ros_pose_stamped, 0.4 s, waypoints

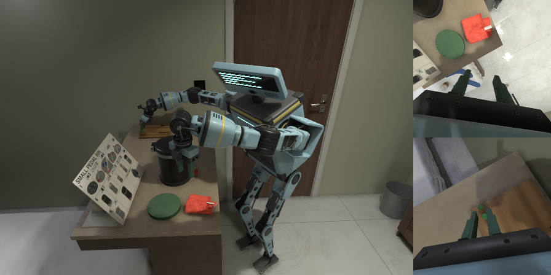R 527 -741 969, 35 -35 -87, -71 -71 0, 20. L 608 202 1203, 1 0 -100, -30 95 0, 50. Base. Camera 892 896 1773, -42 -76 -50, -86 50 -5
right_pose: {position: {x: 0.5267, y: -0.7414, z: 0.9693}, orientation: {x: 0.892, y: -0.371, z: 0.238, w: 0.098}}
right_gripper: {position: 0.0202}
left_pose: {position: {x: 0.6083, y: 0.2020, z: 1.2029}, orientation: {x: -0.154, y: 0.988, z: 0.001, w: 0.004}}
left_gripper: {position: 0.0502}
base: {forward: 0.0000, left: 0.0000, turn_left: 0.000}

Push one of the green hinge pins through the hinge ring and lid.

right_pose: {position: {x: 0.5251, y: -0.7424, z: 0.9456}, orientation: {x: 0.892, y: -0.371, z: 0.237, w: 0.098}}
left_pose: {position: {x: 0.6082, y: 0.2020, z: 1.2028}, orientation: {x: -0.154, y: 0.988, z: -0.001, w: 0.004}}
base: {forward: 0.0000, left: -0.0001, turn_left: 0.000}
